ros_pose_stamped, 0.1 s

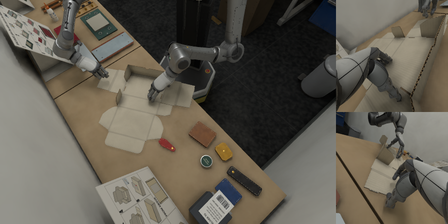R 615 -258 826, 0 23 -97, 0 97 23, 29, tips 14 18 125, 17 79 123, 6 47 80, -11 43 71. L 564 72 817, -2 -13 -99, -91 42 -3, 104, tips 9 11 133, 25 -112 135, 7 -112 134, -11 -113 131. Base. Camera 968 371 1654, -34 -22 -91, -44 90 -5
right_pose: {position: {x: 0.6148, y: -0.2580, z: 0.8261}, orientation: {x: 0.001, y: -0.994, z: -0.114, w: 0.002}}
right_gripper: {position: 0.0288}
right_thumb: {thumb_x: 0.0141, thumb_y: 0.0182, thumb_z: 0.1247}
right_index: {index_x: 0.0169, index_y: 0.0790, index_z: 0.1232}
right_middle: {middle_x: 0.0064, middle_y: 0.0473, middle_z: 0.0797}
right_ring: {ring_x: -0.0108, ring_y: 0.0435, ring_z: 0.0710}
left_pose: {position: {x: 0.5637, y: 0.0720, z: 0.8166}, orientation: {x: 0.537, y: -0.841, z: 0.048, w: 0.045}}
left_gripper: {position: 0.1037}
left_thumb: {thumb_x: 0.0087, thumb_y: 0.0106, thumb_z: 0.1328}
left_index: {index_x: 0.0249, index_y: -0.1124, index_z: 0.1349}
left_middle: {middle_x: 0.0068, middle_y: -0.1117, middle_z: 0.1338}
left_ring: {ring_x: -0.0114, ring_y: -0.1134, ring_z: 0.1313}
base: {forward: 0.0000, left: 0.0000, turn_left: 0.000}

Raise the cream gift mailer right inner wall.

right_pose: {position: {x: 0.6168, y: -0.2589, z: 0.8212}, orientation: {x: 0.001, y: -0.994, z: -0.106, w: 0.001}}
right_gripper: {position: 0.0290}
right_thumb: {thumb_x: 0.0143, thumb_y: 0.0195, thumb_z: 0.1225}
right_index: {index_x: 0.0166, index_y: 0.0818, index_z: 0.1234}
right_middle: {middle_x: 0.0064, middle_y: 0.0473, middle_z: 0.0807}
right_ring: {ring_x: -0.0108, ring_y: 0.0435, ring_z: 0.0723}
left_pose: {position: {x: 0.5621, y: 0.0725, z: 0.8029}, orientation: {x: 0.538, y: -0.840, z: 0.038, w: 0.059}}
left_thumb: {thumb_x: 0.0084, thumb_y: 0.0100, thumb_z: 0.1330}
left_index: {index_x: 0.0249, index_y: -0.1125, index_z: 0.1348}
left_middle: {middle_x: 0.0062, middle_y: -0.1123, middle_z: 0.1352}
left_ring: {ring_x: -0.0113, ring_y: -0.1133, ring_z: 0.1313}
base: {forward: 0.0001, left: 0.0000, turn_left: 0.000}
